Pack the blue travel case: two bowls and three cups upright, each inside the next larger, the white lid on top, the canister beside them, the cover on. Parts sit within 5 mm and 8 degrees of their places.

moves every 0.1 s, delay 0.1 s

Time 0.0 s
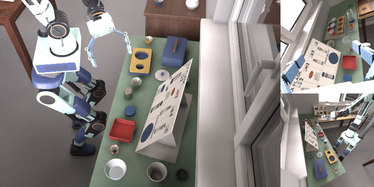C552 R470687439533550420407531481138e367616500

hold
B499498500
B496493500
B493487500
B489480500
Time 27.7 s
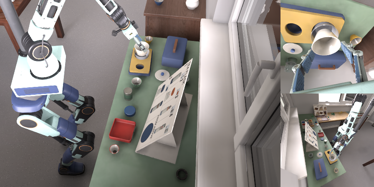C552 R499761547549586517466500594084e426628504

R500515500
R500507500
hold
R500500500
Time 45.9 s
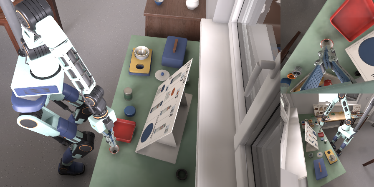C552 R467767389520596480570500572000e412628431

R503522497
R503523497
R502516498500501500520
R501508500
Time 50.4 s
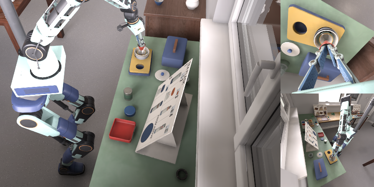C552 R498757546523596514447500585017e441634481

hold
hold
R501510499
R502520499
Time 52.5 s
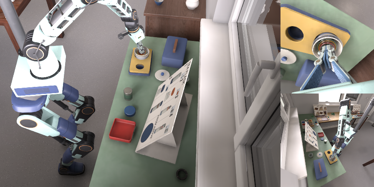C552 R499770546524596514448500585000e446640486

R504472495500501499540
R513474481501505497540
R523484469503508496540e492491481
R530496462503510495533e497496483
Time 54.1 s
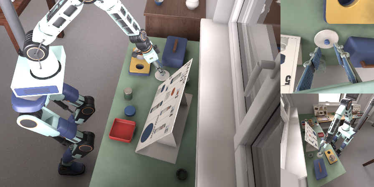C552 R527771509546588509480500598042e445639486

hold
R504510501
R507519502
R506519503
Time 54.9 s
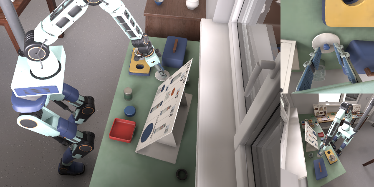C552 R529779510546588509480500598042e449645492

R499500501500500500460
R500500501500500500460
R500500500500500500460
R500500500500500500464
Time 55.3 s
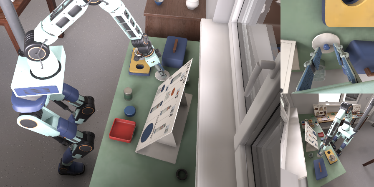C552 R529779510546588509480501598036e449644492

hold
hold
hold
hold
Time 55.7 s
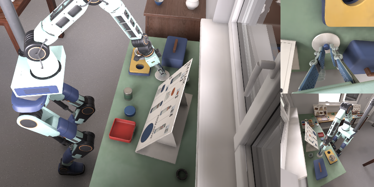C552 R529779510546588509480500598017e449645492

hold
hold
R500485500
R500469501500499500500
R497457504500496500500
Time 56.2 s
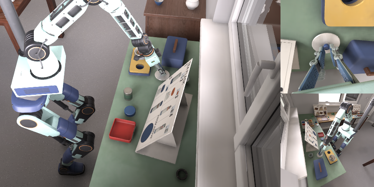C552 R529777510546588509480501598017e448643491

R494454508501493500500
R486458518501492500500
R477470527500491500500
R471484536500491500500e484487504
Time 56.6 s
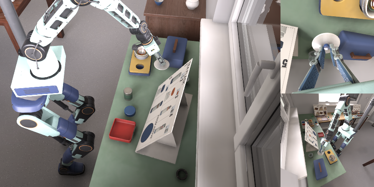C552 R526758514546588513472500596017e441633475

R467495539500492501500
R466500540500492501500
R467500540500491500500
R469502537500492500500
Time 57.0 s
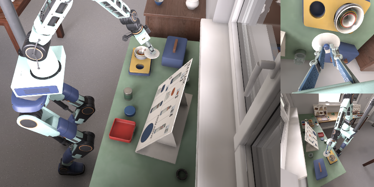C552 R512754531544588519460501592017e434628481

R473505532500493500500
R480513522500494501500
R489518513501495501500
R496513505
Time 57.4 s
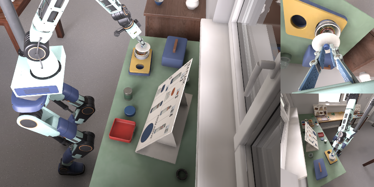C552 R500756545541588523450501586017e430627491

hold
hold
hold
R501506500
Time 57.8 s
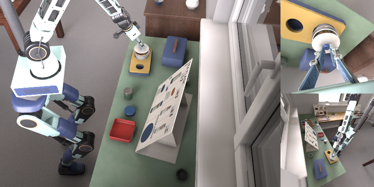C552 R499760546540588525448500585017e430628494

R501511500
R500512500
R500508500
R500504500
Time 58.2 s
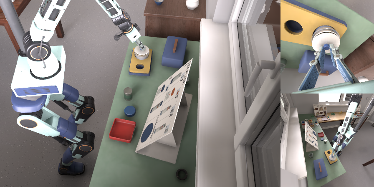C552 R499763546540588525448500585017e430630499

R500501500
hold
hold
R500500500500500500517
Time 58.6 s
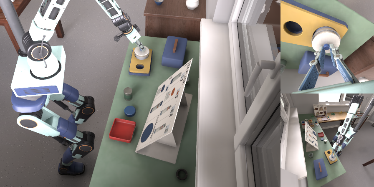C552 R499764546540588525448500585017e430630502

hold
hold
R500500500
hold
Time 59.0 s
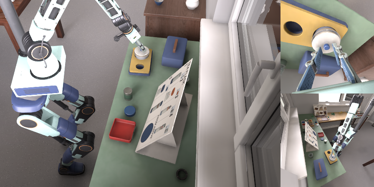C552 R499764546540588525448500585034e430630502

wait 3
R499487498
R498474494
R495472478499502500500
R490481465499503501536
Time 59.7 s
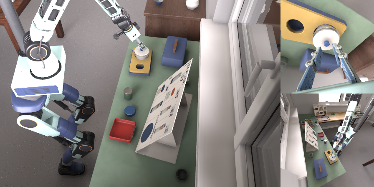C552 R499759545541588524448500585034e430627493

R487493457500503502500
R487501453500503503500
R487505453499504502500
R487506452499504502500
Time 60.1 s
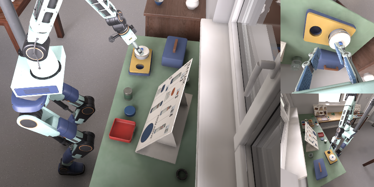C552 R494754527540589522452500588054e424622480

R486506454499503502500
R487507452499504502500
R486507454499504502500
R487506454499504502500
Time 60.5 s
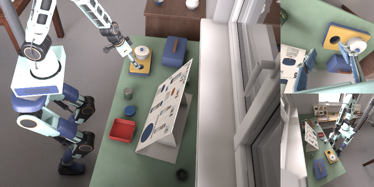C552 R488757505539590518457500590070e419619472

R487506454499504503500
R487506455499504503500
R488505457499504502500
R489505462499503501500
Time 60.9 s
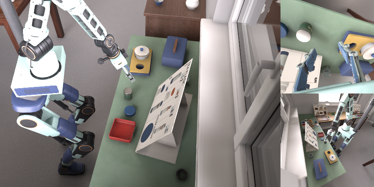C552 R483759484537592515463500593070e416619459

R492504468499502501500
R493503475500502501500
R496501486
hold
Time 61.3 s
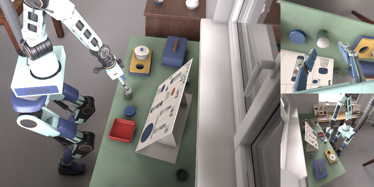C552 R479761470536592513466500594070e412620448

hold
hold
hold
R503508499
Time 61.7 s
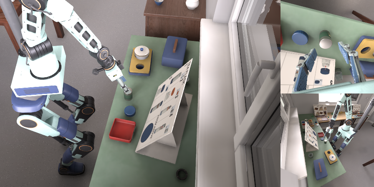C552 R479761469536592513466500594070e411620447

R505516499500500501500
R506519501
R505517500e529505534
R503514500e524505530
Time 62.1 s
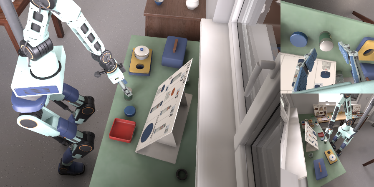C552 R481767469535593513466499594070e420622453

R503511500e515505517
R501506499e508504508
R500502500e503501504
Re500500502
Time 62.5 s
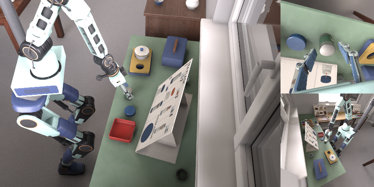C552 R482772469535593513466499594070e427625461

R500500500499500500460
R500500500499500500460
R500500500500500500460
R500500499500501500460
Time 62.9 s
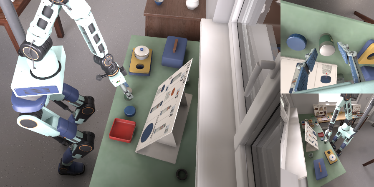C552 R482772469535593512466500594061e427625462

R500500500500500500460
R500500500500500500490
R500500499500500500490
R500500500500500500490
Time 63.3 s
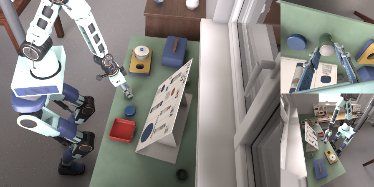C552 R482772469535593512467500594044e427624462

hold
hold
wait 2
R500493501
R501485502
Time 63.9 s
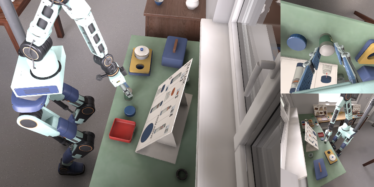C552 R482772469535593512467500594044e427624462

R500483502
R502483504
R506479517501499499500e480497472
R510476531501498499500e486497488
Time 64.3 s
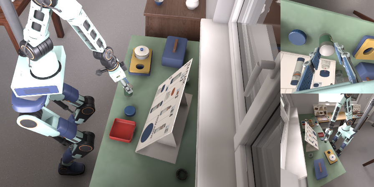C552 R483762472536593512467500594044e416621451

R512483543500498500500e499498507
R514491547500498500500e511500518
R514494548500498500500e515501522
R514494548501498500500
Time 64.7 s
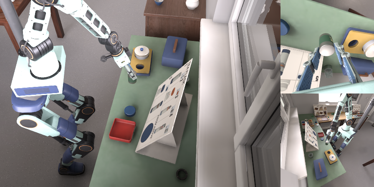C552 R488757490535593513464501593044e417621454

R514494548501498499500
R514495547500498499500
R513497544500498500500
R511501539
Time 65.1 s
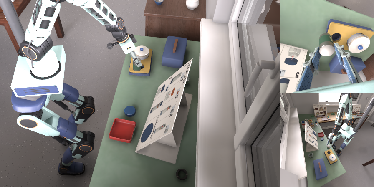C552 R493755511535593514462501592044e425623464

R508509527501499499500
R504515515500498499500
R502511506
hold
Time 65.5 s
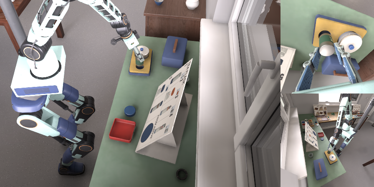C552 R496759522535593515460501591044e432626471

hold
hold
hold
R500508499e505504501
R500515498
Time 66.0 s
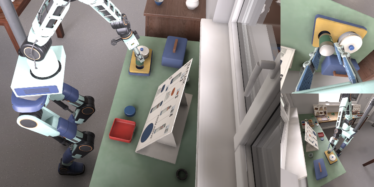C552 R496760522535593515460501591044e434628472

R500518498
R499518499
R500515500
R500510500
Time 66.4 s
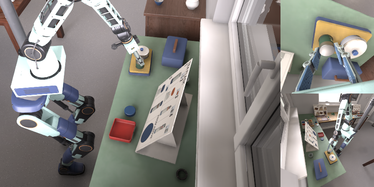C552 R496767521535592515459500591044e436630476

R499505500
hold
hold
R499500500500500501514
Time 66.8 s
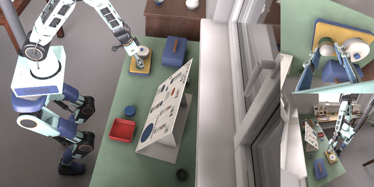C552 R496770521535593515460501591044e438631479

hold
R500500500500500500500
hold
hold
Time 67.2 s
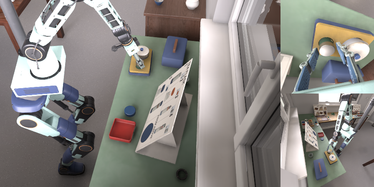C552 R496770521534593515460500591058e438631478

hold
R502485501500501500500
R507470504500502499540
R518467512501507498540
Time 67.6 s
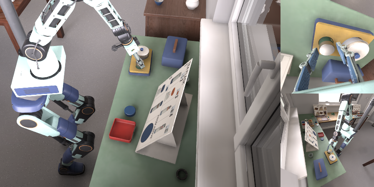C552 R497767522535593515460500592058e436630477

R532474521501512497540
R541483526501515497540e514511514
R544489528501516496540e520516520
R545491529500515496536
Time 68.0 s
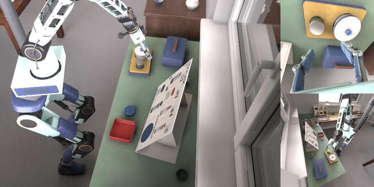C552 R509755530540591510476500597090e437630477

R545492530500515495500
R546492529500515495500
R546492528500515495500
R543495527500514495500
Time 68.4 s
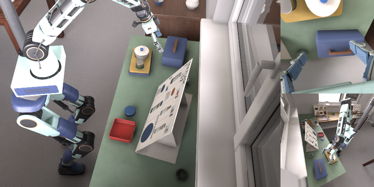C552 R531751544546589499502501600126e449644493

R538500524499513495500
R528508518499511495500
R517515511500508496500
R508510504500504497500
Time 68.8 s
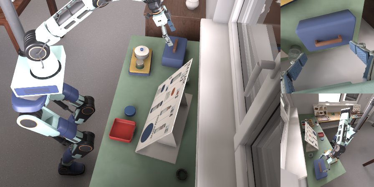C552 R544752553548587490519501598126e453655503

R503503501
hold
hold
R503509498e504506498
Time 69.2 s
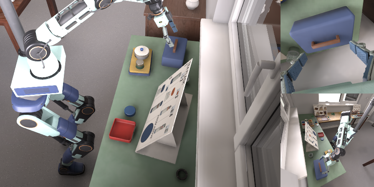C552 R546754554550586488523500597126e454658506

R506518496e507512499
R507521496e506513501
R505517499e505511502
R503514500e504509502
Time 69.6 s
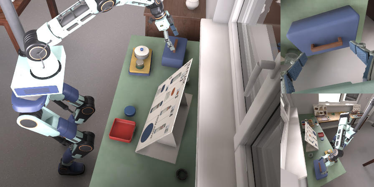C552 R548761553550586488523501597126e456662506

R502510499e502506501
R501505499e501503500
hold
hold
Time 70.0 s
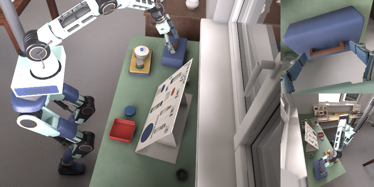C552 R549765553550586488523500597126e457665506

R500500500500500500460
R500500500500500500460
R500500500500500500460
R500500500500500500460
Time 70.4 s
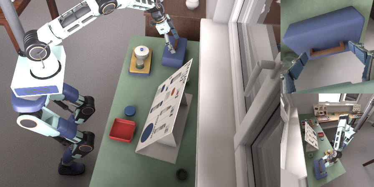C552 R549765553550586488523500597117e458665506

R500500500500500500460
R500500501500500500490
R500500500500500500490
R500500500500500500490
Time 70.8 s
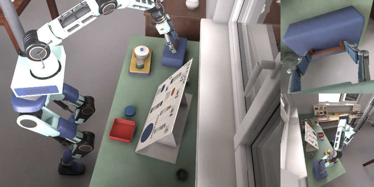C552 R549765553550586488523500597099e457665506

hold
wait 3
R499486500
R496472499
R486462495500499500500
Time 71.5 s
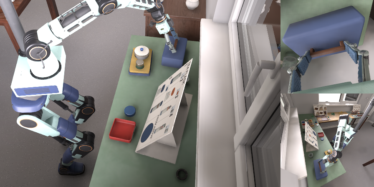C552 R549764553550586488523500597099e457664506

R475464492500498500500
R466469489500498500500
R460475487499498500500e475460482
R458479486499497501500e474463482
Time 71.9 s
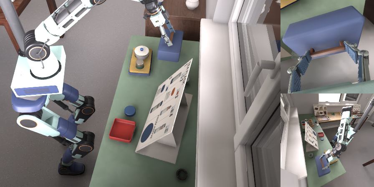C552 R539748550551585490520500598099e449648501

R457480486e471465484
R457480486500498501500
R457480486500498501500
R457481486499498501500
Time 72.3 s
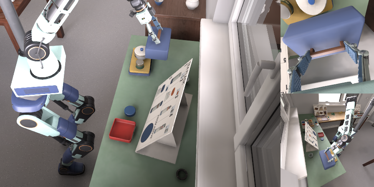C552 R520739543552585492516500599099e436631493

R457485487499498501500
R462496488500498501500
R470509490500498501500
R482519494499498501500
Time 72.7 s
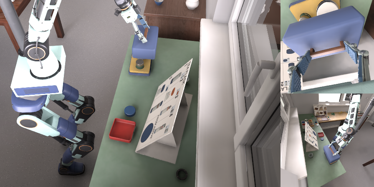C552 R502733538552585494512500599099e420621488

R493522498
R499514500
hold
hold
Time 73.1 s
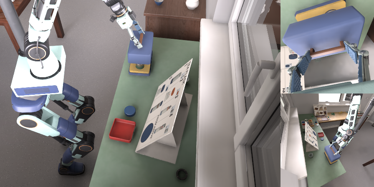C552 R497741536551586494510501599099e421621490

hold
R501509500
R501519501499499501500
R500526501e517512507
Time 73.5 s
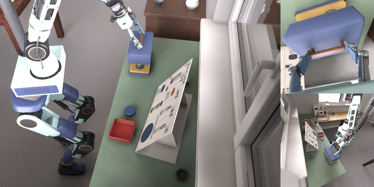C552 R498744536551586494510501599099e424623491

R499526501
R499525500
R500523500
R499519500
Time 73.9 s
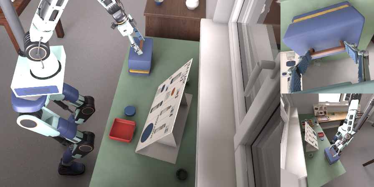C552 R498754536550586494509502600099e429627494

R499513499
hold
R500501500
hold
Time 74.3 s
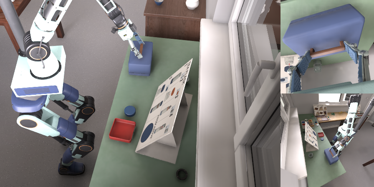C552 R497760536551586494509501600099e432630497

hold
R500501500499500500517
hold
hold
